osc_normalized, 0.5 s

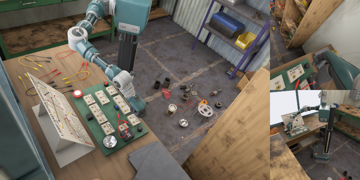R 581 186 923, 8 -2 -100, 22 97 0, 24, tips 15 27 125, 24 66 125, 6 67 125, -10 40 67, -21 39 60. Base. Camera 1211 182 1791, -67 -3 -74, -19 97 14

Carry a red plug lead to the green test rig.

[-0.113, -0.330, -0.045, 0.002, 0.040, 0.277, 0.56, 0.000, 0.006, -0.001, 0.000, -0.008, 0.000, 0.000, -0.014, -0.003, 0.000, 0.000, -0.007, -0.001, 0.000, -0.007, 0.000, 0.000, 0.000]
